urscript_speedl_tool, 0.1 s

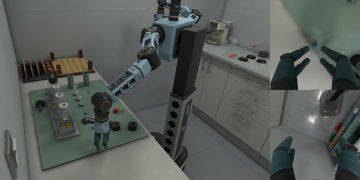R 227 388 1802, 0 100 0, -60 0 -80, 112, tips 19 -66 131, 19 66 131, -19 66 131, -19 -66 131. L -109 679 718, 0 100 0, 4 0 100, 28, tips 19 22 131, 19 -22 131, -19 -22 131, -19 21 131. Base. Camera 736, 3 48 88, 100 -6 0

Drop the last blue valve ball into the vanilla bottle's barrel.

speedl(in_tool([0.000, 0.000, 0.000, 0.00, 0.00, 0.00]), a=5) # right
rq_move(0) # right
set_thumb([0.000, 0.000, 0.000]) # right
set_index([0.000, 0.000, 0.000]) # right
set_middle([0.000, 0.000, 0.000]) # right
set_ring([0.000, 0.000, 0.000]) # right
speedl(in_tool([0.002, 0.005, 0.025, 0.00, 0.00, 0.00]), a=5) # left
rq_move(190) # left
set_thumb([0.000, 0.000, 0.000]) # left
set_index([0.000, 0.000, 0.000]) # left
set_middle([0.000, 0.000, 0.000]) # left
set_ring([0.000, 0.000, 0.000]) # left
set_base([0.000, 0.000, 0.00])
